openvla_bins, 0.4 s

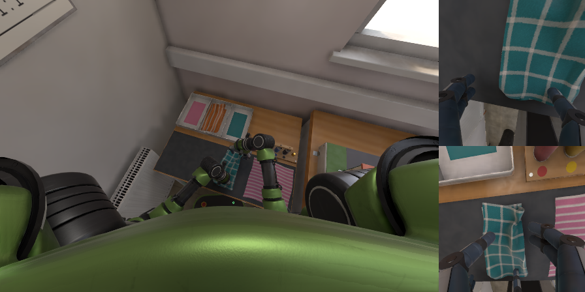R 113 47 848, -5 39 92, 94 33 -8, 53, tips 0 -35 146, 12 34 147, -12 34 147. L -12 193 842, -19 34 92, 92 39 5, 117, tips 0 67 146, 12 -67 147, -12 -67 147. Base. Head -3 66. Camera 877, 0 -41 -91

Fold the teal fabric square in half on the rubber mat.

128 128 128 128 128 128 107 128 128 128 128 128 128 128 128 128 135 130 127 128 128 128 241 128 129 128 128 128 128 128 128 128 128 128 128 128 128
